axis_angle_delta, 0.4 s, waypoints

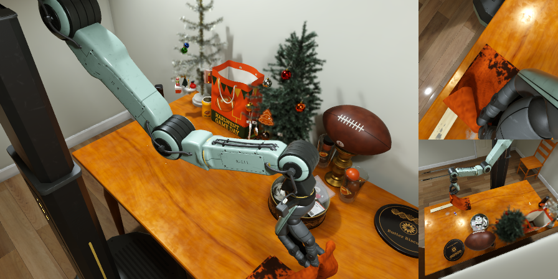R 196 -722 1071, -4 -79 -61, 2 61 -79, 0, tips 21 54 146, 30 66 152, 6 62 150, -16 59 145. Camera -247 -813 1759, 55 54 -64, 70 -71 0

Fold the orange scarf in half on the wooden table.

position: 0.1 -0.7 0.2; rotation: -0.85 -0.42 0.31 0.4; gripper: 0.1; thumb: 0.2 2.6 -1.4; index: -0.4 -2.5 -1.1; middle: 0.0 -0.9 -0.5; ring: 0.0 0.0 0.0
